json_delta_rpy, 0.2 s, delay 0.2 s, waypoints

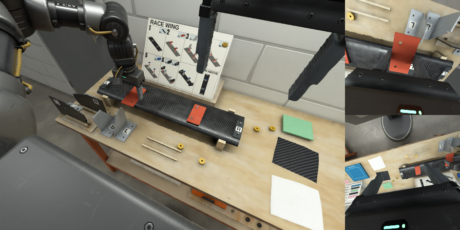R 316 22 542, 0 0 -100, 0 100 0, 110. L 486 395 192, -1 -1 -100, -3 100 -1, 57. Base. Head 26 52. Camera 117 33 678, 55 27 -79, 44 -90 0

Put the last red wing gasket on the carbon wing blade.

{"right": {"position": {"x": 0.4, "y": 0.8, "z": -0.5}}, "left": {"position": {"x": 44.8, "y": -4.7, "z": -20.2}, "rotation": {"roll": 0.4, "pitch": -0.2, "yaw": 0.0}, "grip": 0.45}, "base": {"forward": 0.2, "left": 0.0, "turn_left": 0.0}, "head": {"pan": -1.0, "tilt": -0.3}}
